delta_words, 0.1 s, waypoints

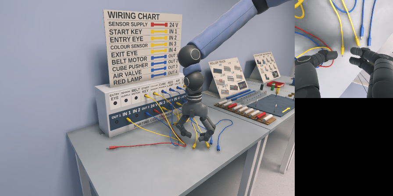R 209 445 664, 10 99 -4, 88 -11 -47, 32, tips 0 -28 158, 15 26 160, -15 26 160. Base. Camera 493, 0 36 93, 100 1 0

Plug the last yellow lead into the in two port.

R right 4 down 19 away 9 tipaway 0 close 10t500505500i500493500m500493500 B500500500
